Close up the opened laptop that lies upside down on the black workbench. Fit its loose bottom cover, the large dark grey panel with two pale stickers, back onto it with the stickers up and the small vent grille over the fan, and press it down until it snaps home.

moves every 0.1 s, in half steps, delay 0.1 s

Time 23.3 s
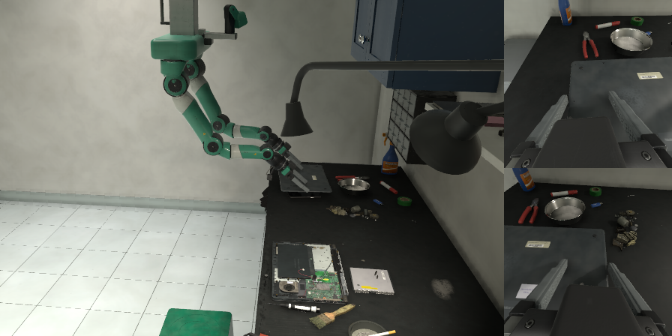C520 R567703737576565503499506400080e460653733 L567703804575566497501494400080e462654821

B499431499
B499428499
B498426499
B498425500
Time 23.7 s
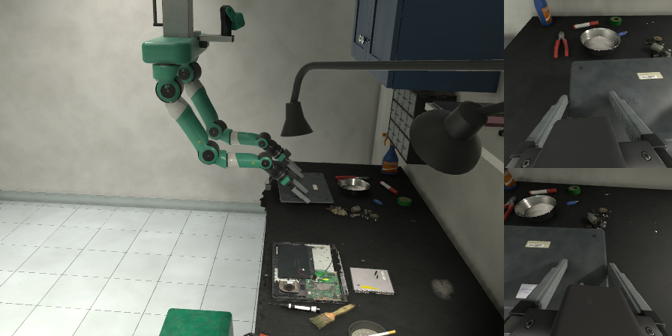C520 R564703704576565503498506400080e456653696 L564703771575566497501494400080e459654785

B498424500
B498423499
B498422499
B498422499
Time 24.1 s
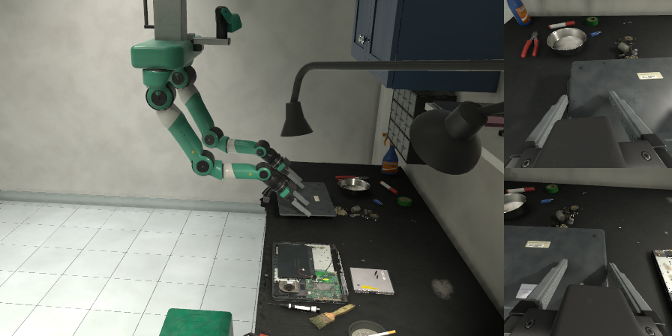C520 R561703676576565503498506400080e454653672 L562703743575566497501494400080e457654761

B498423499
B498425499
B499426500
B499428500
